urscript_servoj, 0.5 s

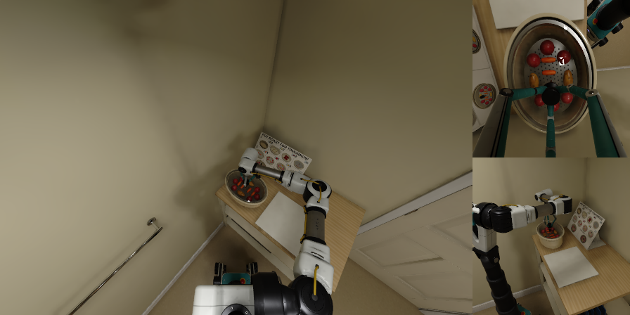R joints 83 27 -95 90 83 -81 -40, 625 -72 173, 1 3 -100, -25 97 2, 17, tips 0 -15 198, 11 7 198, -15 7 199. Torso joints 537. Base. Camera 53 -7 1194, 61 0 -79, 0 -100 0
servoj([1.4421, 0.4727, -1.6497, 1.5785, 1.4502, -1.4081, -0.7018])
rq_move(230)
set_thumb([0.000, -0.015, 0.198])
set_index([0.011, 0.007, 0.198])
set_middle([-0.015, 0.007, 0.199])
set_torso([0.537])
set_base([0.000, 0.000, 0.0000])

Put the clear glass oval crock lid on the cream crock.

servoj([1.4390, 0.4702, -1.6512, 1.5744, 1.4471, -1.4076, -0.7031])
rq_move(222)
set_thumb([0.000, -0.018, 0.199])
set_index([0.014, 0.008, 0.198])
set_middle([-0.018, 0.008, 0.199])
